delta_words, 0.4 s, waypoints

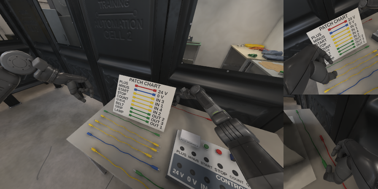R 236 526 570, -43 89 -13, -28 0 96, 16, tips 17 25 106, 17 68 107, 6 43 74, -10 40 66, -21 39 60. L -253 280 341, 29 94 -18, -53 0 -85, 12, tips 15 -28 124, 15 -65 125, 6 -44 74, -10 -40 66, -22 -39 60. Base. Head 0 34. Camera 1382, 0 61 79, 100 0 0

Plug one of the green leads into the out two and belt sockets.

R left 3 down 21 away 1 tipaway 0 open 1t500499500i500501500m500500500r500500500l499500501 L near 1 tipaway 0t500500500i500500500m500501500r500500500l500500500 B500500500 E500500
